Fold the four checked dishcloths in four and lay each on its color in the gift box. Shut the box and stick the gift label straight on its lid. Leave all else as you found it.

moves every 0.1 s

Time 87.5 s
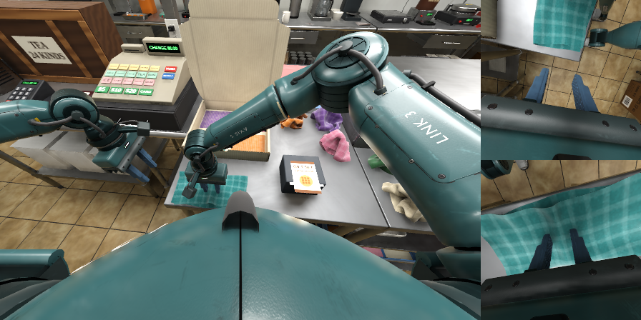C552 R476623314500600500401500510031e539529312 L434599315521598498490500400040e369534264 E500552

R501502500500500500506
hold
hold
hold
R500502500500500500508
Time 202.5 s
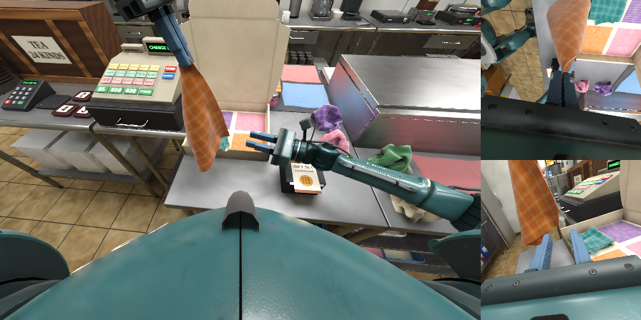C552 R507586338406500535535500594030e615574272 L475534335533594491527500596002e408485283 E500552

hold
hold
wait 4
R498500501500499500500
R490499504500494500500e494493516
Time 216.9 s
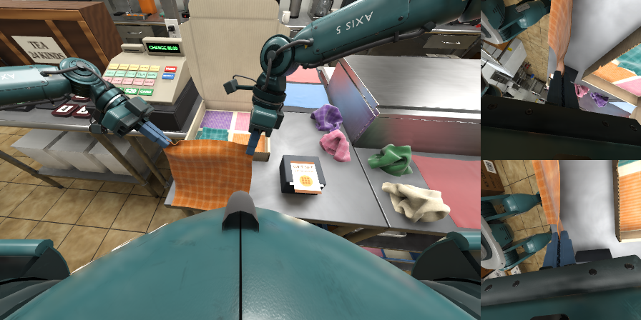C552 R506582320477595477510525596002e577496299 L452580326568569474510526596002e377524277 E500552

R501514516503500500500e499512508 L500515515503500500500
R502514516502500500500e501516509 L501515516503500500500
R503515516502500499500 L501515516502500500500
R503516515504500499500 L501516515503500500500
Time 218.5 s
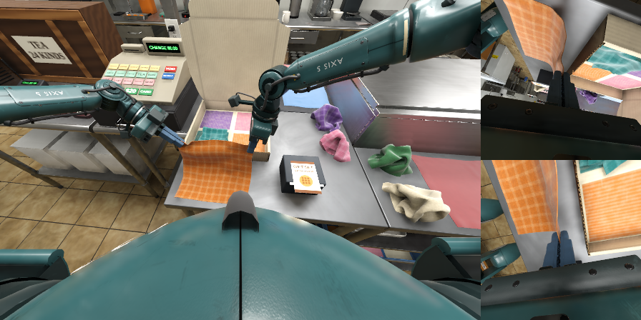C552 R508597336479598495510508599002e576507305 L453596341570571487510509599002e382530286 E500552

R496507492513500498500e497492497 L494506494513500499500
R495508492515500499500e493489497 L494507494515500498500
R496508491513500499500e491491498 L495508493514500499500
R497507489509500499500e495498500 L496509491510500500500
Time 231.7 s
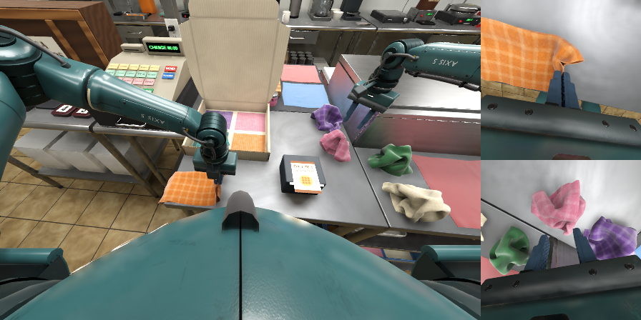C552 R600593363500600501437500577040e611524290 L482614316495600501599505490002e418524310 E500552

L486486502499500496500
L486486502499500497500
L486487502500500497500
L486487501500500497500
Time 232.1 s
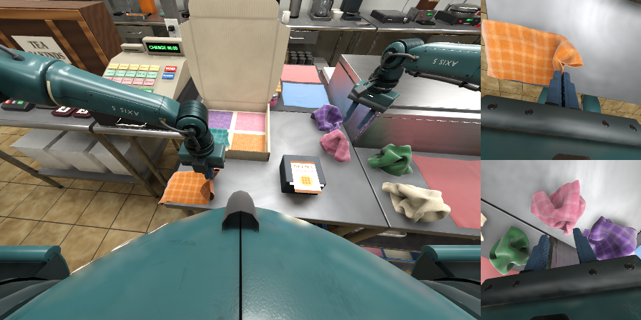C552 R600593363500600501437500577040e611524290 L475607317501600501600499490002e408522305 E500552

L485487501499500497500
L485487502499500498500
L486486502500500498500
L486486501500500497500
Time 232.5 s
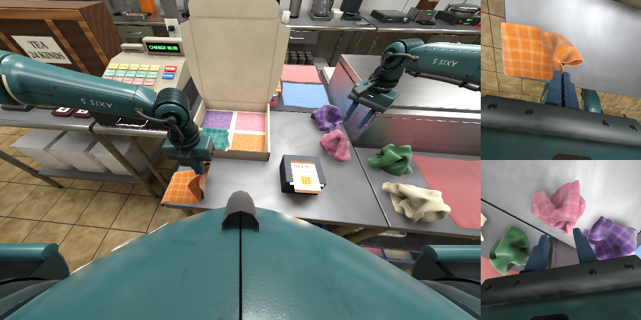C552 R600593363500600501437500577040e611524290 L469601318505600500599495490002e399520300 E500552

L486487501500500497500
L487488501499500497500
L492493501
hold
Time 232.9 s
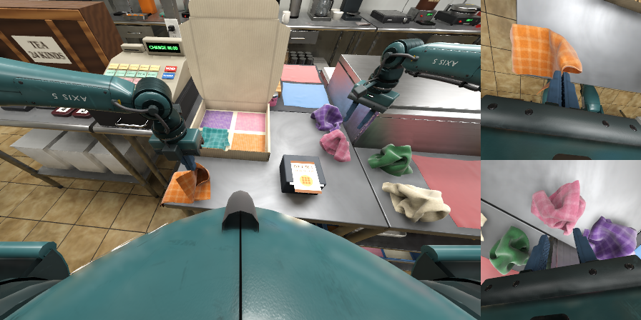C552 R600593363500600501437500577040e611524290 L464597318509600499599491490002e393519294 E500552

L500500500
hold
hold
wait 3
L507502499501500503500
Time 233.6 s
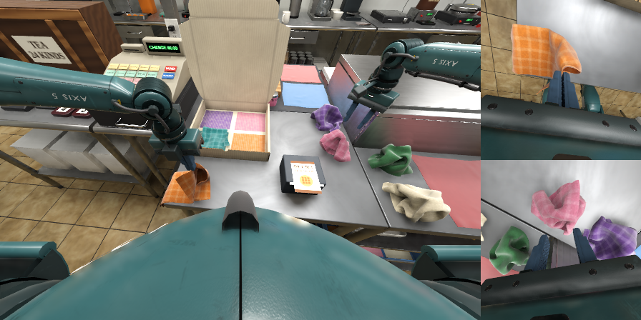C552 R600593363500600501437500577040e611524290 L464597318509600499599491490002e393519294 E500552

L514504498501500506500
L517505499501499508500e529490519
L516506499501500508500
L516506499501500508500
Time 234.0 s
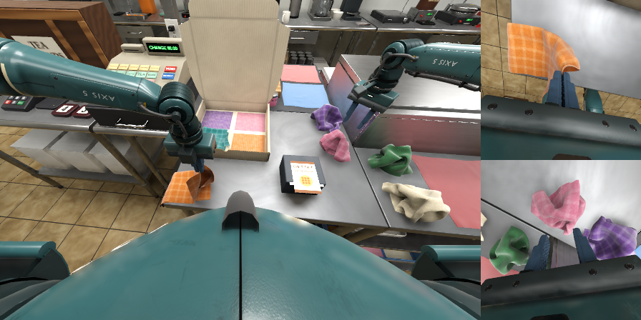C552 R600593363500600501437500577040e611524290 L471599318498600501600502490002e404516302 E500552

L516507498500500507500
L515507499501500506500
L512508499501500506500
L510509499501500506500
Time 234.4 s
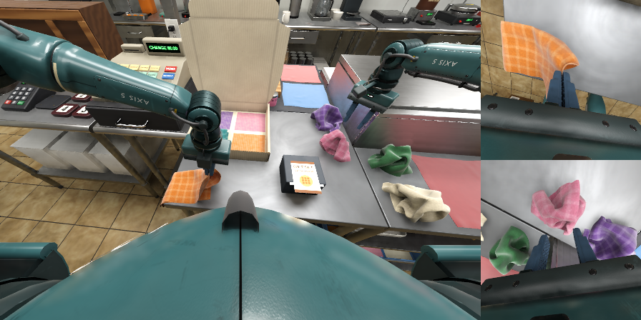C552 R600593363500600501437500577040e611524290 L477602317488599502599512491002e416516307 E500552

L510510499500500506500
L511510499500500506500
L511509499501500505500
L510509499501500505500
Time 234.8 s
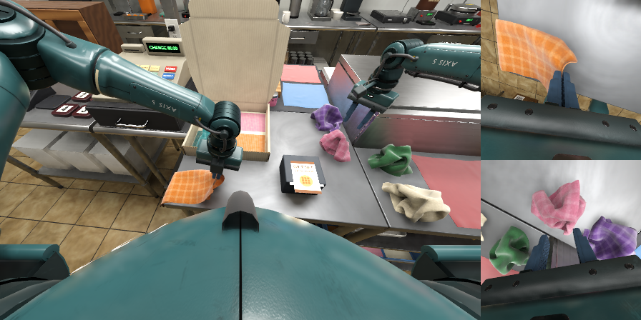C552 R600593363500600501437500577040e611524290 L482606316479598503597521491002e427518311 E500552

L510510499501500506500
L510512498501500506500
L510513498500500505500
L510513499500500505500
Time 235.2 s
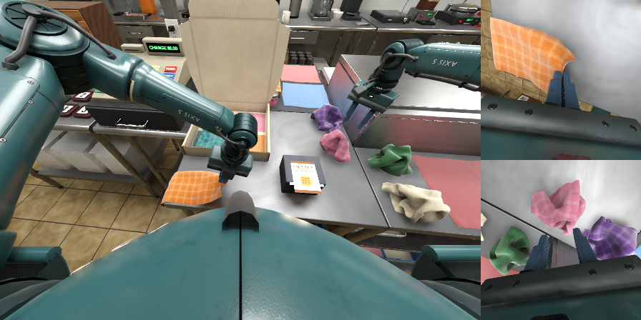C552 R600593363500600501437500577040e611524290 L486611316471596503595529491002e437522313 E500552

L510513499501500505500
L510514498501500505500
L509513498501500505500
L505508499
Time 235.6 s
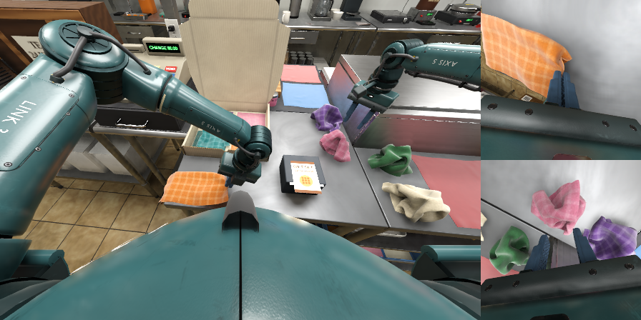C552 R600593363500600501437500577040e611524290 L490617315464593504593537491002e447526314 E500552

L501502500500500501500
hold
L500500500
hold
L500500500500500500516
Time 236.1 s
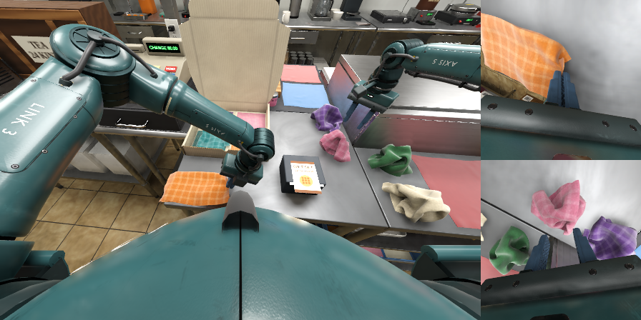C552 R600593363500600501437500577040e611524290 L490618315463593504592538491002e448527314 E500552

hold
hold
hold
hold
hold
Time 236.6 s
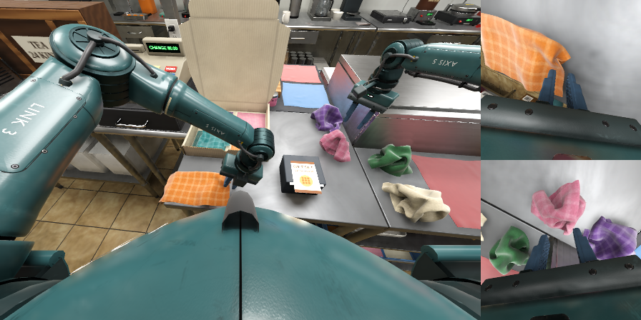C552 R600593363500600501437500577040e611524290 L490618315463593504592538491018e448527314 E500552

L505486500499500493500
L507474500499500487522
L494480502499500484500
L478492503498500484500
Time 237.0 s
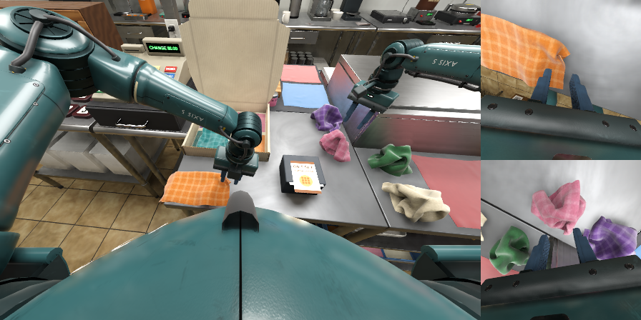C552 R600593363500600501437499577040e611524290 L489610316481598503598519491035e437522313 E500552

L471495503498500484500
L471495502498500484500
L471496502498500484500e441502478
L470496502498500484500
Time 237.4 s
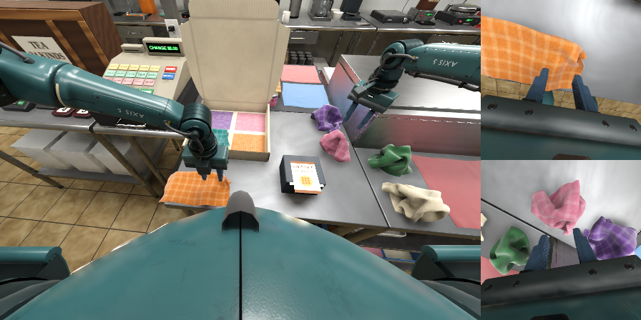C552 R600594363500600501437499577040e611525290 L476609317505600500599495491040e410523306 E500552

L470496503499500484500
L471496503498500484500
L473496503498500484500
L474497503498500484512
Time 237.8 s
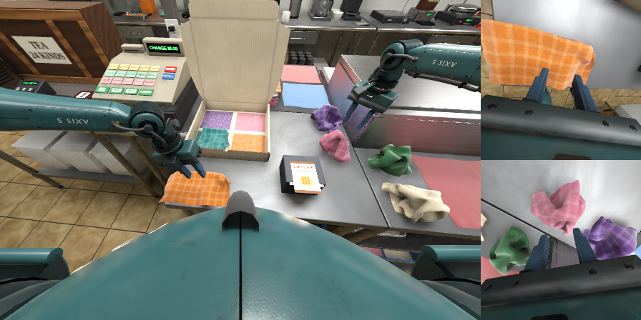C552 R600594363500600501437500577040e611525290 L464607318530596497595470491040e387528291 E500552

L473500503499500484500
L471504502499500483500
L471506502498500482500
L472506503498500482500
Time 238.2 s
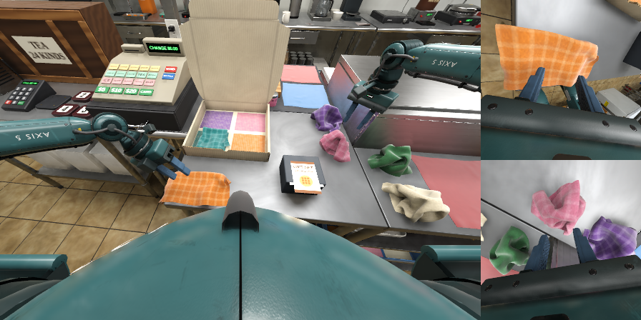C552 R600594363500600501437500577040e611525290 L452609319553584495584446493052e374536274 E500552

L472504503498501482500
L471503503498501482500
L471503503498500482500
L472504503498500481500
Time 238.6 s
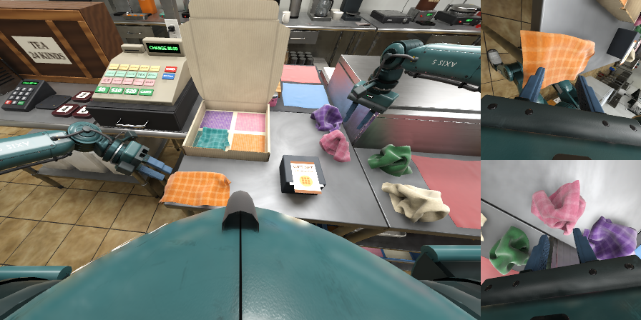C552 R600594363500600501437500577040e611525290 L441610320572569493569428495052e369541264 E500552

L471504503499500481500
L473505504499500482500
L482510502499500484500
L493516501499501485500
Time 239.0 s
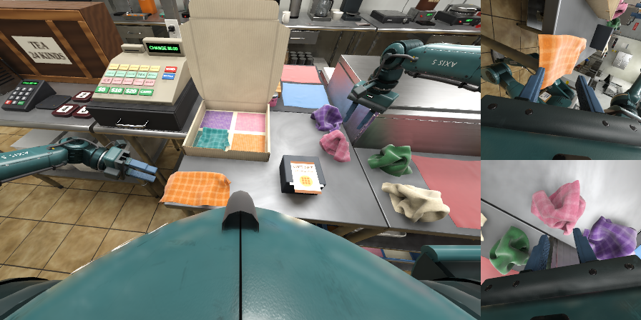C552 R600594363500600501437500577040e611525290 L430614322589545491545411497052e370546264 E500552

L498518500499501486500
L498518500498500486500
L498517499498499486500e512521516
L498517499499500486500
